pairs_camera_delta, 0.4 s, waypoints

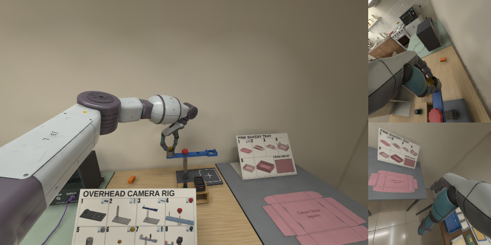R 755 169 156, 0 96 30, 41 -27 87, 119, tips 21 -13 152, 30 130 154, 6 130 155. L -85 151 780, 2 95 31, 93 -13 34, 22, tips 21 -37 153, 30 -81 155, 5 -78 154. Base. Head 25 17. Camera 1452, 0 -95 -30

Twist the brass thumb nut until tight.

R: position x=-1 y=-1 z=-1 rotation rx=+0.1 ry=+0.0 rz=-0.1 middle middle_x=+0 middle_y=+0 middle_z=+0 | L: position x=+0 y=+0 z=+0 rotation rx=+0.3 ry=+21.8 rz=+6.9 grip=-19 thumb thumb_x=+1 thumb_y=-10 thumb_z=-3 index index_x=+0 index_y=+9 index_z=-2 middle middle_x=+0 middle_y=+3 middle_z=-1 | base forward=+0 left=+0 turn_left=+0.0
